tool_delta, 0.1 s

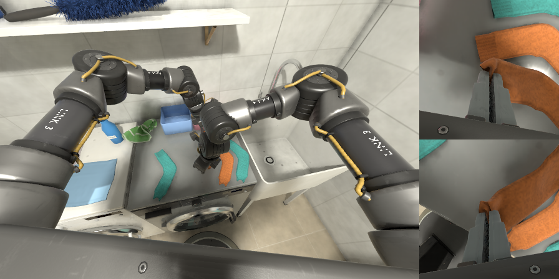R -23 517 294, -18 96 20, 57 -6 82, 3. L -13 517 493, 27 96 1, 30 -7 -95, 3. Base. Head 5 50. Camera 947, 0 77 64, 100 0 0

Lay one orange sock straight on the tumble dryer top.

R477516499502500494497 L513503508502501494497 B500500500
